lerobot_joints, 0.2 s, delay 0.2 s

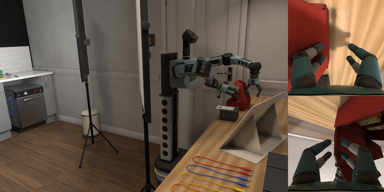R joints 105 35 -124 137 9 -73 8, 476 -39 957, 86 29 -41, -40 89 -21, 22, tips 19 -18 131, 19 20 131, -19 20 131, -19 -20 131. L joints 103 11 -110 59 -70 81 41, 579 73 936, 0 0 -100, 100 -5 0, 58, tips 18 37 131, 19 -37 131, -19 -37 131, -19 37 131. Torso joints 653. Base. Camera 710 -1806 1392, -50 83 -25, 86 51 -4
{"right_j1.pos": 105.1, "right_j2.pos": 34.8, "right_j3.pos": -124.3, "right_j4.pos": 136.9, "right_j5.pos": 8.5, "right_j6.pos": -73.0, "right_j7.pos": 8.3, "right_grip.pos": 20, "right_thumb_x.pos": 18.7, "right_thumb_y.pos": -18.5, "right_thumb_z.pos": 131.4, "right_index_x.pos": 18.6, "right_index_y.pos": 20.1, "right_index_z.pos": 131.2, "right_middle_x.pos": -18.6, "right_middle_y.pos": 19.9, "right_middle_z.pos": 131.0, "right_ring_x.pos": -18.6, "right_ring_y.pos": -19.7, "right_ring_z.pos": 131.3, "left_j1.pos": 102.8, "left_j2.pos": 11.4, "left_j3.pos": -110.4, "left_j4.pos": 59.2, "left_j5.pos": -70.3, "left_j6.pos": 81.4, "left_j7.pos": 41.3, "left_grip.pos": 52, "left_thumb_x.pos": 18.3, "left_thumb_y.pos": 36.7, "left_thumb_z.pos": 131.3, "left_index_x.pos": 18.6, "left_index_y.pos": -37.5, "left_index_z.pos": 131.0, "left_middle_x.pos": -18.6, "left_middle_y.pos": -36.8, "left_middle_z.pos": 131.3, "left_ring_x.pos": -18.6, "left_ring_y.pos": 37.0, "left_ring_z.pos": 131.4, "t1.pos": 653.2, "forward.pos": 0.0, "left.pos": 0.0, "turn_left.pos": 0.0}

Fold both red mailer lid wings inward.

{"right_j1.pos": 105.1, "right_j2.pos": 34.8, "right_j3.pos": -124.3, "right_j4.pos": 136.9, "right_j5.pos": 8.6, "right_j6.pos": -73.1, "right_j7.pos": 8.3, "right_grip.pos": 5, "right_thumb_x.pos": 18.7, "right_thumb_y.pos": -8.5, "right_thumb_z.pos": 131.4, "right_index_x.pos": 18.6, "right_index_y.pos": 12.0, "right_index_z.pos": 131.2, "right_middle_x.pos": -18.6, "right_middle_y.pos": 11.9, "right_middle_z.pos": 131.0, "right_ring_x.pos": -18.6, "right_ring_y.pos": -9.9, "right_ring_z.pos": 131.3, "left_j1.pos": 102.8, "left_j2.pos": 11.5, "left_j3.pos": -110.4, "left_j4.pos": 59.3, "left_j5.pos": -70.3, "left_j6.pos": 81.4, "left_j7.pos": 41.3, "left_grip.pos": 52, "left_thumb_x.pos": 18.3, "left_thumb_y.pos": 36.9, "left_thumb_z.pos": 130.5, "left_index_x.pos": 18.6, "left_index_y.pos": -37.5, "left_index_z.pos": 132.0, "left_middle_x.pos": -18.6, "left_middle_y.pos": -37.1, "left_middle_z.pos": 131.3, "left_ring_x.pos": -18.6, "left_ring_y.pos": 36.8, "left_ring_z.pos": 131.4, "t1.pos": 653.2, "forward.pos": 0.2, "left.pos": 0.1, "turn_left.pos": 0.0}
